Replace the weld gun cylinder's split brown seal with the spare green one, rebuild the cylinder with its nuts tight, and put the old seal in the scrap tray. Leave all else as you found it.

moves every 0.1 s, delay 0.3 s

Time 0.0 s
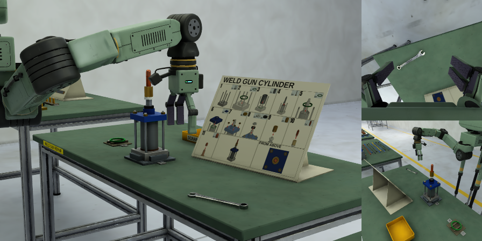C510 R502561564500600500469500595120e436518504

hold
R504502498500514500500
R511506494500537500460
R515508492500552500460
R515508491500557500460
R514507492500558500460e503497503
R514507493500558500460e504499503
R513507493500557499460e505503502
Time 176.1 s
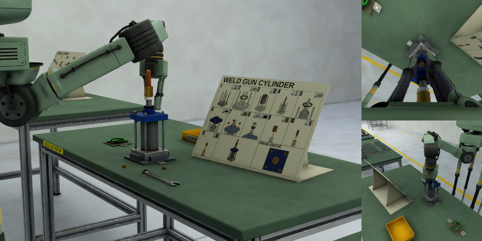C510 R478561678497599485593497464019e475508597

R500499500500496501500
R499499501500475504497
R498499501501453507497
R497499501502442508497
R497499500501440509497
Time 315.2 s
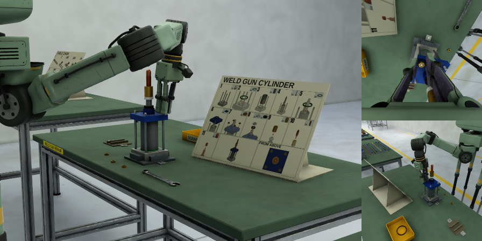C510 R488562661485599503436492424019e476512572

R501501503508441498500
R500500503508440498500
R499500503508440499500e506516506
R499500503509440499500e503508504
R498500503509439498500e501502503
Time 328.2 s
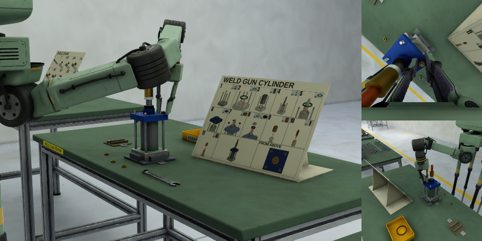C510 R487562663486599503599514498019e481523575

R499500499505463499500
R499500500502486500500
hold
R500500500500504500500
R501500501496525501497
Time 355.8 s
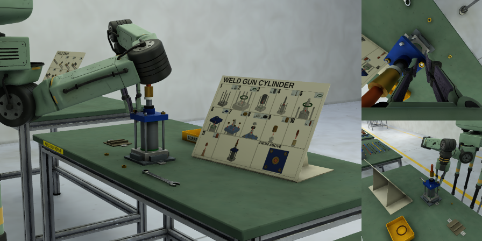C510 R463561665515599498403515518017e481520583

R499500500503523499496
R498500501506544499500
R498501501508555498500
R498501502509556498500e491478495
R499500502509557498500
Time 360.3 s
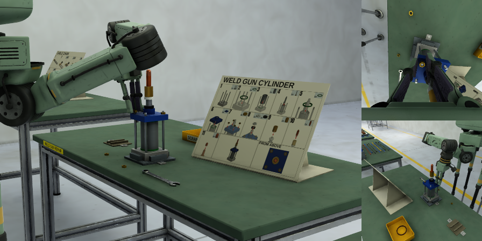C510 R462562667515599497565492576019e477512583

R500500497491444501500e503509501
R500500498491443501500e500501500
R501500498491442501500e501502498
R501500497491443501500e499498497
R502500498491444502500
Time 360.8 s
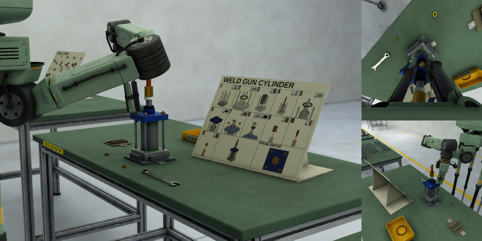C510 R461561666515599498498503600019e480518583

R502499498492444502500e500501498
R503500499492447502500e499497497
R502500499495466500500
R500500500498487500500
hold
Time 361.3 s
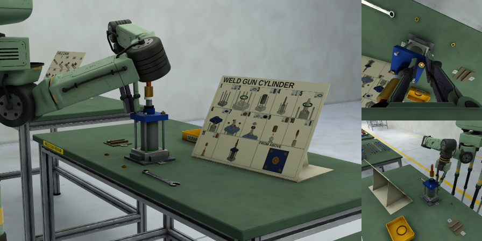C510 R462561665514599497413514547019e480519582

hold
R500500500500501500491
hold
R500500500500500500500
hold
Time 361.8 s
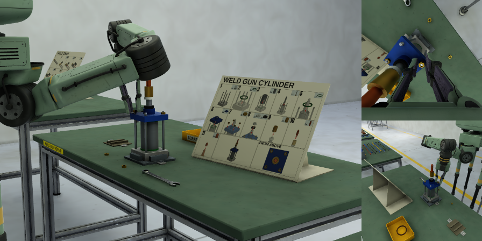C510 R463561665515599497403515518019e480518582

hold
R500500500500500500496
R500500500501504500500
R499500501504523499500
R498500501507544499500
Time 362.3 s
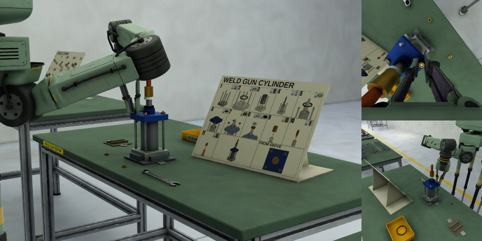C510 R463561665515599497403515518013e480518582

R498500502508555499500
R498500502508557498500
R499500502508557498500e496490501
R499500502509556498500e498495501
R500500503509557499500e502504503
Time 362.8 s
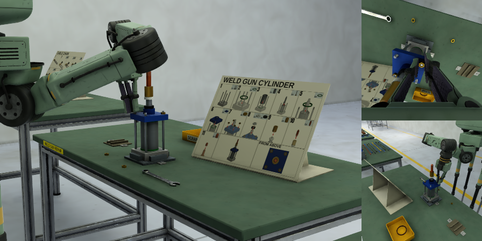C510 R462561665514599497433512573013e478513581

R501500503509556499500e500500502
R501500502508557498500e500500503
R501500502508552498510e501502502
R501500501505534499506
R501500500502514500500
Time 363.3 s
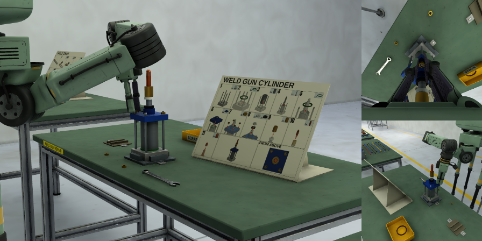C510 R461562667514599498529498596013e477510582

hold
R500500500500496500500
R499500499497477500500
R499500498494456501500
R499500497492446501500
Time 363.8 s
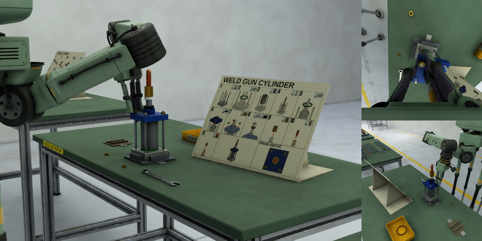C510 R462562667514599497564493576019e477510582

R500501497491444501500
R500500497491443501500e502505500
R501500498491443501500e500501498
R501499497491444501500e499498497
R502500498491443502500e500500497
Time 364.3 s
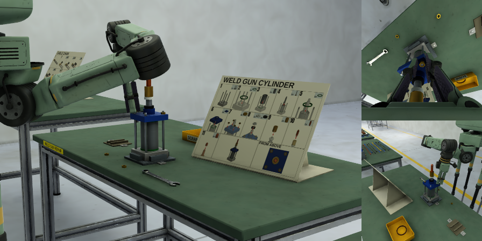C510 R461562666515599498486504599019e480518583

R503500499491443502500
R502500499492446501491e502506500
R501500499495467501500
R501499499498488500500
hold
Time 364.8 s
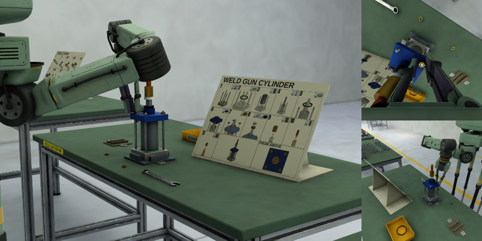C510 R462562665514599497408514537019e480519582

hold
hold
R500500500501504500496
R499500501504523499500
R498500501506544499500e493481496
R498500502508554498500
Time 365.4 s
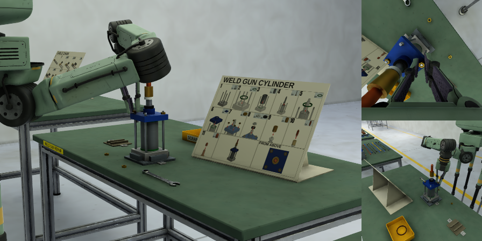C510 R463561665514599497403515518013e480519582

R498500502509557498500
R499500502509557498500e496491500
R499500502508557499500e499497502
R500500503508557499500e498495502
R500500503509558498500e500499503
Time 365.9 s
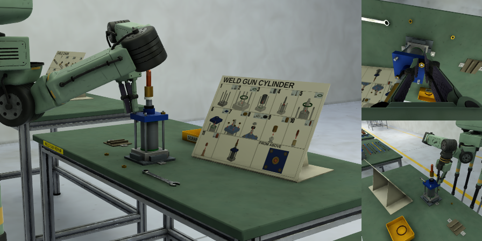C510 R462562666515599498441511580013e477511581

R501500502509556498500
R502500502508554499510e501503502
R501500501505534499506e504508503
hold
hold
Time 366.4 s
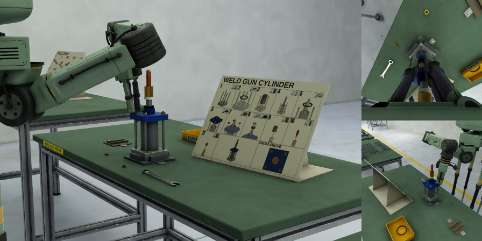C510 R461562667515599498539496592013e476509582

R500500500499496500500
R500500499497477501500
R499500498494456501500
R499501497492446501500
R499501497491443501500e505515503
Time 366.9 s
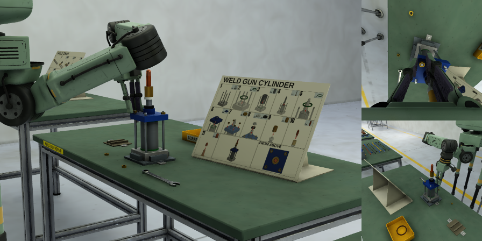C510 R462562667515599497563493578019e477512583

R500500497491443501500e500502500
R501500497491442501500
R502499498491444501500e499496497
R502500498491443502500e499498498
R502499498491443502500e501503499
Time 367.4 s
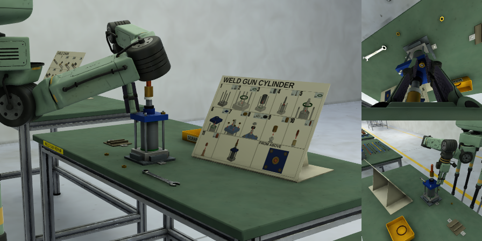C510 R461562666515599498476506597019e480518583

R502500499492446502500e500500498
R502500500495467500500
R501500500498487500500
R500500500
hold
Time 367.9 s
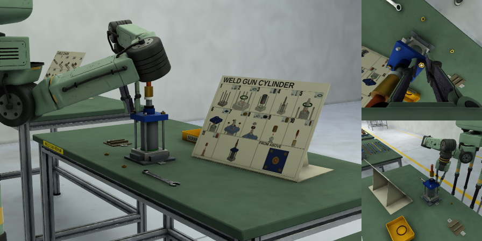C510 R462562665514599497405514529019e480518582

R500500500500500500491
hold
hold
hold
R500500500501504499500
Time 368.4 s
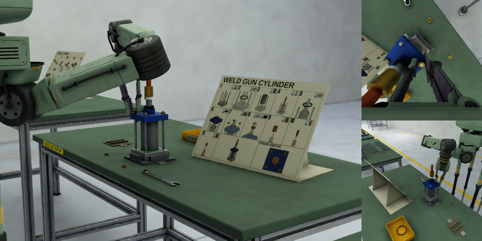C510 R463561665514599497403515517018e480518582

R499500500504524499496
R498500501507544499500e492482496
R498500501508555499500
R498500502508557498500e492482498
R498500502508558498500e498494502
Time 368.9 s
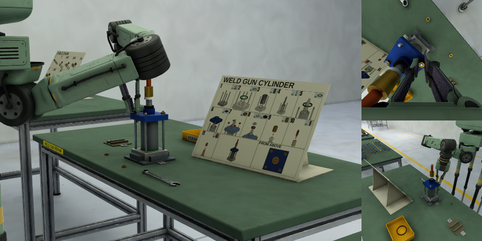C510 R462562665515599498406515530013e479517581

R499500502508556498500
R500500502509556499500e501502502
R500500502509556499500e501502502
R501500502509557499500e502505505
R501500502508554498510e500500503
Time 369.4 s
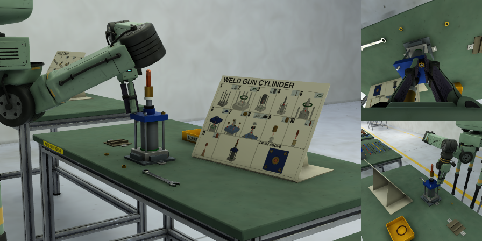C510 R461562666515599497478506597013e476509581

R501500501505535499506
hold
hold
R500500500500496500500
R499500499497477500500
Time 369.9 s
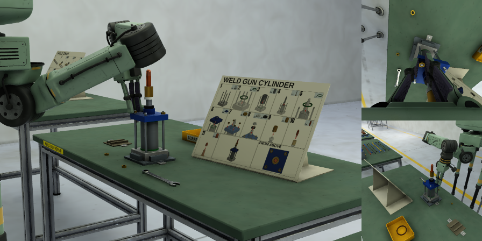C510 R462562667515599497563493577017e476510582

R499500498493456501500
R499500498491445502500
R500500497492444501500
R500500497492443501500e503508499
R501500497491443501500e500500498
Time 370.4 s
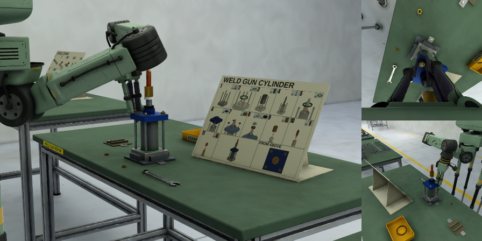C510 R461562667515599498536497593019e478513582

R502500498491443501500e501502498
R502500498491443502500e499498498
R502500498491443502500
R502499498492448501491
R502500500495467501500
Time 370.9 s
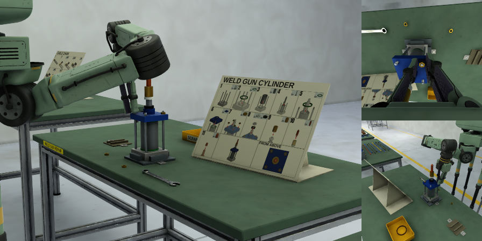C510 R462562666515599498439511579019e480518582

R501500500498487500500
hold
R500500500501504499500
R499500500504524499496
R498500501507544499500
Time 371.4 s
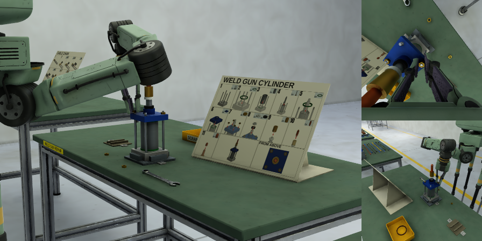C510 R463562665514599497403514517013e481521583

R498500501508554499500
R498500502508557499500e491477497
R499500502508557499500
R499500502508557498500e495488500
R500500502508557498500e499497502
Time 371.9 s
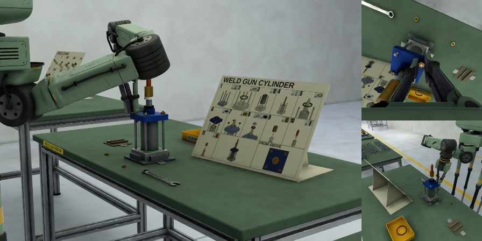C510 R462562665514599498425512565013e479516582

R500500502509557498500e498497502
R501500502509557498500e500500502
R501500502508553499510
R501500501505535499506
hold
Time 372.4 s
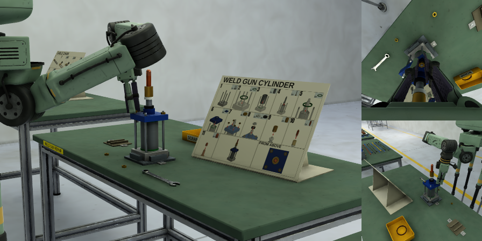C510 R461562667515599497519500598013e477510582

hold
R500500500500496500500
R499500499497477501500
R499500498493456502500
R499500498491445502500
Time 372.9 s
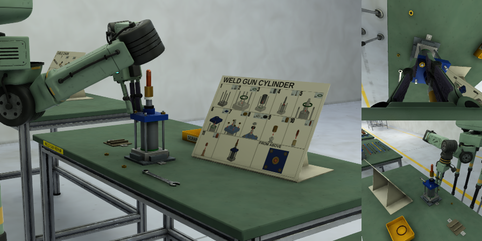C510 R462562667515599497564492576019e476508582

R500500497492444501500
R500500497492443501500
R501500497491444501500e502506499
R502500498491443501500e500501499
R502499498491443501500e499498497
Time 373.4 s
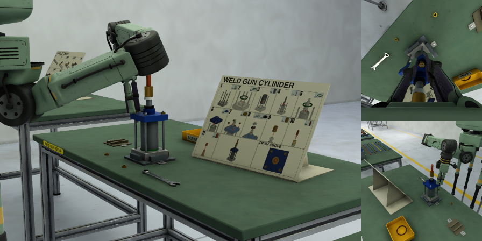C510 R461562666514599498496503600019e479516583

R502500498491443502500e500499498
R502500499492447501500
R502500500495466501500
R501500500498486500500
hold
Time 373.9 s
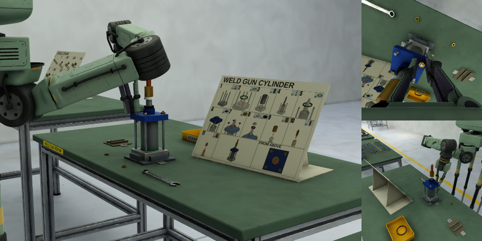C510 R462562665515599497413514547019e480518582

hold
R500500500500500500491
hold
hold
hold
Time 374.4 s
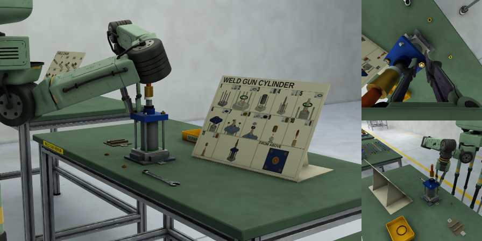C510 R463562665515599497403515518019e480520582

R500500500501504500500
R499500500503523500496
R498500501506544499500
R498501501508554498500
R498501502509557498500e490477496
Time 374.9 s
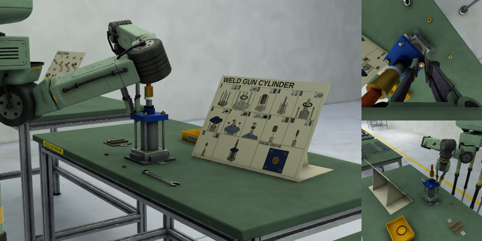C510 R463562665515599498403515519013e480520582

R499500502509557499500
R499500502508557499500e497493501
R500500503508557498500e499497503
R500500503508558498500e502504504
R501500502509557498500e500501502
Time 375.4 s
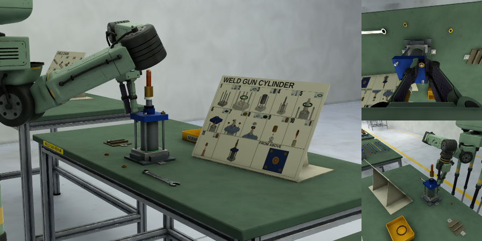C510 R461562666514599498458508590013e477510581

R501500502508553499510e500499500
R501500501505533499506
R501500500502513499500e501501500
hold
R500500500500496500500
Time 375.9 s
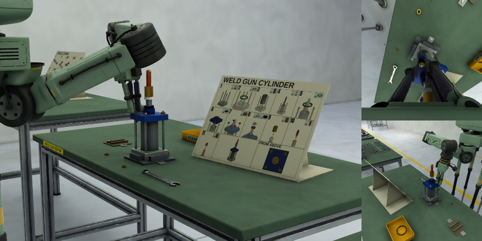C510 R462562667514599497555494583015e477510582

R499500499497477501500
R499500498493456501500
R499500498492446501500
R499500498492444502500
R500500497491444502500e503509500
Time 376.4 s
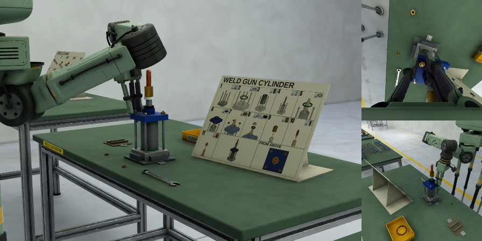C510 R462562667515599498554494584019e477512582

R501500497491444501500e500501498
R502500497491443501500e500500498
R502500498491442501500e499497497
R502500499492443501500
R502500499492446501491
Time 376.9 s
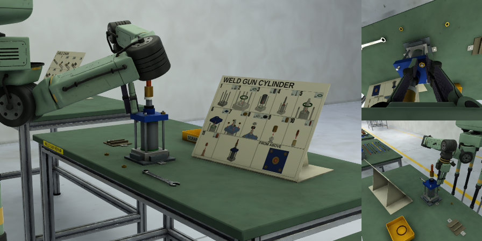C510 R462562666514599497457509590019e480518583

R502500499495467501500
R501500499498487501500
R500500500499498500500
R500500500500504499500
R499500501503523499500
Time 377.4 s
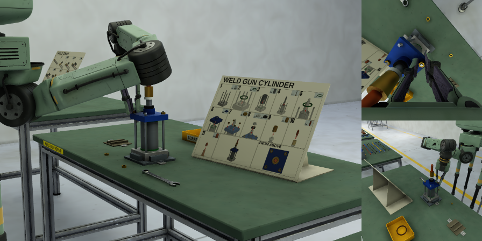C510 R463562665515599498403515520015e481521583

R498500501507544499496
R498500501508554499500e492479495
R498501502508557498500
R499500502508557498500
R499500502509557498500e493485498
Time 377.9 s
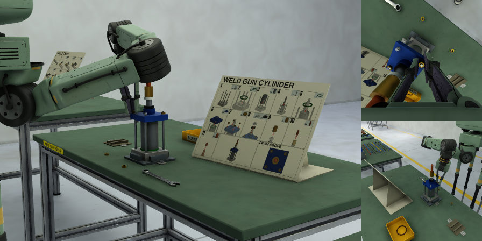C510 R462562665514599497414514548013e480519582

R500500502509556499500e499497500
R500500502509557498500e500500502
R501500502508556498500e502503503
R501500502508552499510
R501500501505535499506
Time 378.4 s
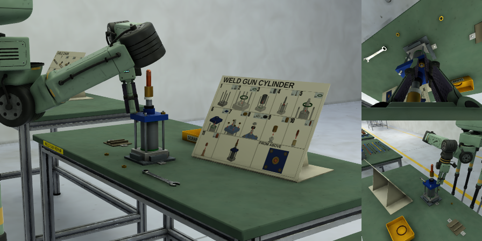C510 R461562667514599498499503600013e477510581

hold
R500500501501502500500
R500500500500496501500
R500500499497477501500
R499500498493456501500
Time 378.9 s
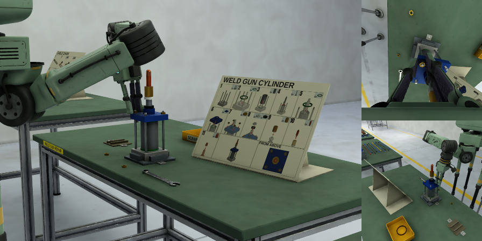C510 R462562667515599497564493576019e476509582

R499500497492446501500
R500500497492444501500
R501500497491443501500
R500500498491443501500e501503500
R501500498491443501500
